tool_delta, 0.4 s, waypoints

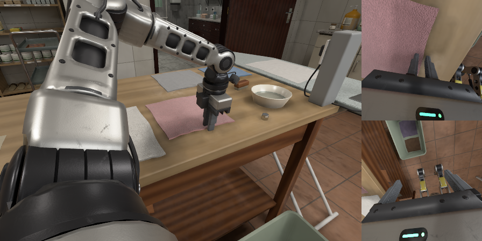R 296 121 121, 0 100 0, 46 0 -89, 110. L 88 330 519, -4 99 10, 42 10 -90, 17. Camera 1184, 0 52 85, 100 0 0

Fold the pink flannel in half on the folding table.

R500500501500500500500 L499491503500500500488
